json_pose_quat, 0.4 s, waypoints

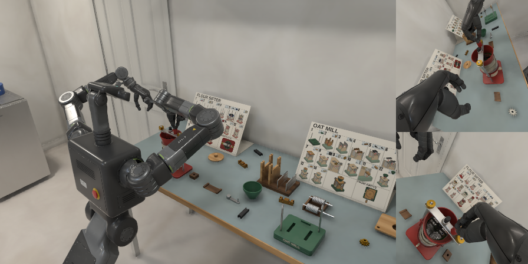R 449 86 277, 4 4 -100, 94 34 5, 0, tips 15 41 124, 24 48 125, 6 47 124, -10 41 62, -21 40 56. L 455 345 306, 0 0 -100, -56 83 0, 36, tips 15 -21 125, 24 -72 126, 6 -72 125, -10 -40 66, -21 -39 60. Base. Camera -492 -1056 991, 62 64 -46, 70 -71 -6
{"right": {"position": [0.449, 0.086, 0.277], "rotation": [0.004, 0.572, 0.820, 0.027], "gripper": 0.000, "thumb": [0.015, 0.041, 0.124], "index": [0.024, 0.048, 0.125], "middle": [0.006, 0.047, 0.124], "ring": [-0.010, 0.041, 0.062], "little": [-0.021, 0.040, 0.056]}, "left": {"position": [0.455, 0.345, 0.306], "rotation": [0.002, -0.294, 0.956, 0.001], "gripper": 0.036, "thumb": [0.015, -0.021, 0.125], "index": [0.024, -0.072, 0.126], "middle": [0.006, -0.072, 0.125], "ring": [-0.010, -0.040, 0.066], "little": [-0.021, -0.039, 0.060]}, "base": [0.000, 0.000, 0.000]}

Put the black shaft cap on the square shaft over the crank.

{"right": {"position": [0.449, 0.087, 0.294], "rotation": [0.003, 0.572, 0.820, 0.024], "thumb": [0.016, 0.049, 0.121], "index": [0.022, 0.046, 0.124], "middle": [0.006, 0.046, 0.124], "little": [-0.021, 0.040, 0.055]}, "left": {"position": [0.457, 0.345, 0.306], "index": [0.024, -0.071, 0.126], "little": [-0.021, -0.039, 0.059]}}
